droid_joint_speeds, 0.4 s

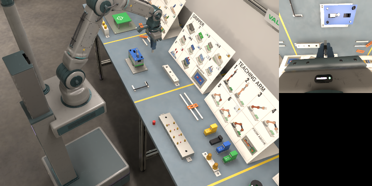R joints -2 27 -1 97 0 55 10, 585 12 158, 2 0 -100, 15 99 0, 9. Torso joints 526. Base. Camera -222 -993 1160, 39 55 -74, 82 -58 0

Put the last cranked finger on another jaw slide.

[-0.45, -0.16, -0.33, 0.18, 0.13, 0.01, 1.68, 1.00, 0.000, 0.000, 0.000, 0.000]
